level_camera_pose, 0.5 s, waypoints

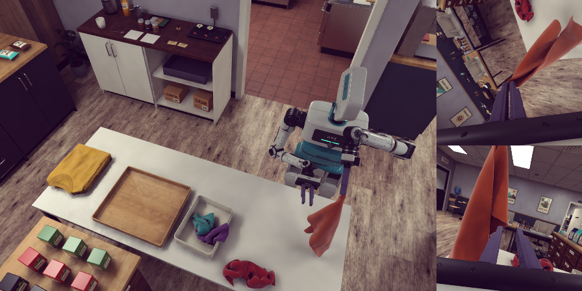R 469 1441 798, -21 -9 -97, -97 -13 22, 31. L 537 1142 681, -15 64 -75, 46 72 52, 4. Base. Camera 1721, 0 77 64, 100 1 0
R617860450479491403403487522031 L634785420485564425546572552004 B500500500

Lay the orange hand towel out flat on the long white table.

R620859447472483406404500529029 L634785420485564425546572552001
